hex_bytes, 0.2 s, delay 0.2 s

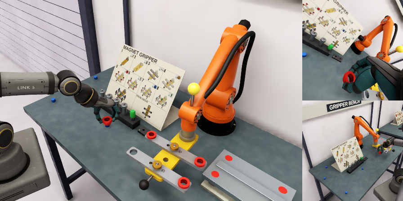R -152 570 654, -1 100 0, 90 1 43, 29, tips 13 17 104, 18 58 105, 3 59 105. Base. Camera 782, 1 60 80, 100 -1 0

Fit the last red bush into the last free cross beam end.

6C3878806800800800D20800800800800800800800800800800800800
